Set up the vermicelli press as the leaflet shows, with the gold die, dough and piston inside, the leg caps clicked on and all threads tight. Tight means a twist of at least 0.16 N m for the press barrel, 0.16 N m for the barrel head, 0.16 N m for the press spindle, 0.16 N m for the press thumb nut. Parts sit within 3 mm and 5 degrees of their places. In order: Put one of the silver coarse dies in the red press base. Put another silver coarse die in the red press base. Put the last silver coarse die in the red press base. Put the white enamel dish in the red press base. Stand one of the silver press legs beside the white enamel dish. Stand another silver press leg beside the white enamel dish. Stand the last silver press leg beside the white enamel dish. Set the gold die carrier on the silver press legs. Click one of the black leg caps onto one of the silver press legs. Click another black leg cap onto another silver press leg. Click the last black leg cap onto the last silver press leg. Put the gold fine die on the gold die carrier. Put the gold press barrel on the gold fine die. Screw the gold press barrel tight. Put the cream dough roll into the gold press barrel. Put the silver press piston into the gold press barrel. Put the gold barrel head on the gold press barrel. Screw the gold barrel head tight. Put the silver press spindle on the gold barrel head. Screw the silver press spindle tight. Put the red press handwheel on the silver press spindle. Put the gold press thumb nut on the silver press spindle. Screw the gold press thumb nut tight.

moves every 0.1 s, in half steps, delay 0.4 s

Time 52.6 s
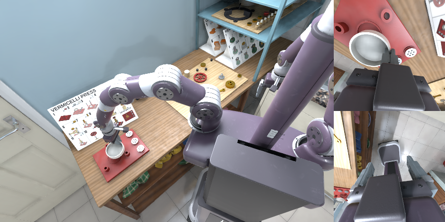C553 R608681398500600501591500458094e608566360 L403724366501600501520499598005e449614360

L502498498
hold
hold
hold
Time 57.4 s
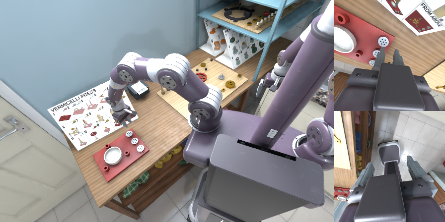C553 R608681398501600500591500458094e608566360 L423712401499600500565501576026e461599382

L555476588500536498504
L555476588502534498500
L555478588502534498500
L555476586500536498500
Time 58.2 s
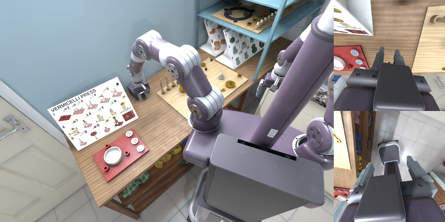C553 R608681398500600500591500458094e608566360 L445703436500600500593500537030e478594403

L554480584502534500500
L552488580500532500497
L540500560500522498500
L525512535502512498500
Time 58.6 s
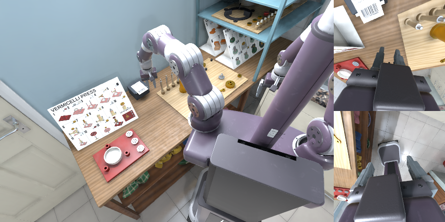C553 R608681398500600500591500458094e608566360 L457698455500600500599500511030e486596411

L510510515
L504504502502502500500
L502498498
hold
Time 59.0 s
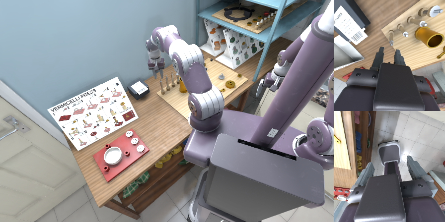C553 R609682398500600500591500458094e608566360 L468698471500600499600500490032e491602418

hold
hold
L500498496
hold
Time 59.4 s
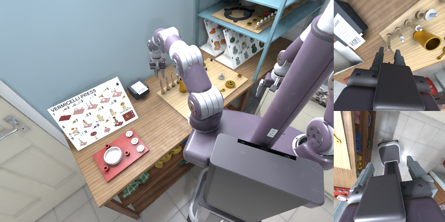C553 R608681398500600500591500458094e608566360 L468698472500600500599500489032e492603419

L501496494
hold
hold
L498512496
L496524496
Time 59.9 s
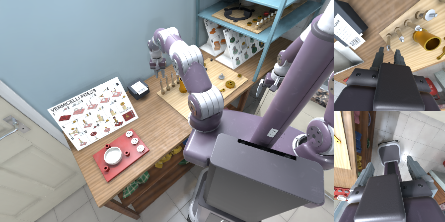C553 R608681398500600500591500458094e608566360 L468698472500600500599500489032e492603419

L498534496
L500540496
L500542498
L500540496
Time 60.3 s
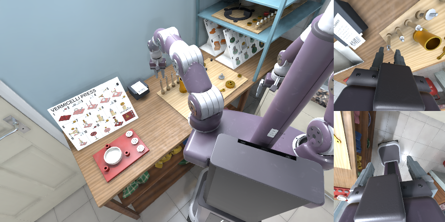C553 R608681398500600500591500458094e608566360 L468700472500600500599500489032e491605419

L500532496
L500520498
L502508498
hold
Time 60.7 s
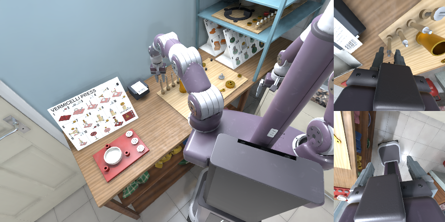C553 R608681398500600500591500458094e608566360 L467711471500600499599500489032e490612421

hold
L500498496500500500474
hold
hold
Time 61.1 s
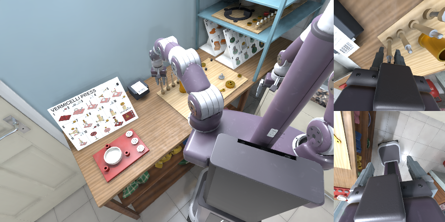C553 R608681398500600500591500458094e608566360 L467714472500600500599500489032e490614421

hold
hold
hold
L502480498
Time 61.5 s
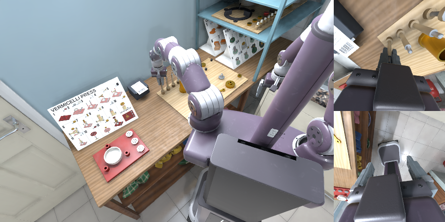C553 R608681398500600500591500458094e608566360 L467714471500600500599500489013e490614421

L500462498
L500452496
L499448492500498500500
L487450470500490500500
L472458445500480500500
L458470421500472500500
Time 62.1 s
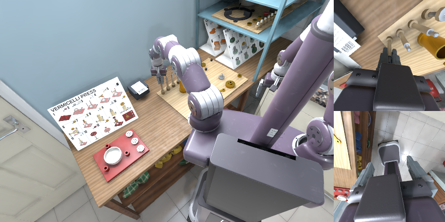C553 R608681398500600500591500458094e608566360 L467708471500600500599500489013e490609420

L449484406500468500500
L446492400500468500500
L448496400498466500500
L448496400498466500500
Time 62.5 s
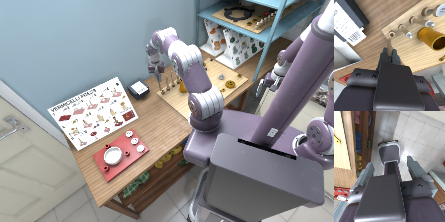C553 R608682398500600500591500458094e608566360 L463700464500600500600500500013e488598413

L446496400498466502500
L446498398498466502500
L446498398500466500500
L446498398500466500500
